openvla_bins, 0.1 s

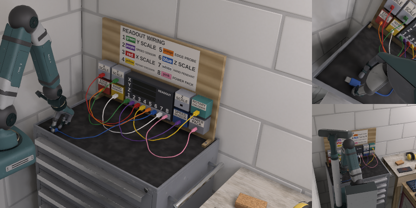R -414 104 2069, -31 87 39, 64 -12 76, 21, tips 14 5 125, 20 43 118, 5 40 64. Base. Camera 1118, 6 -87 -48

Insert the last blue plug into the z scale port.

129 128 129 128 128 128 55 128 128 128 128 128 128 128 128 128 128 128 128
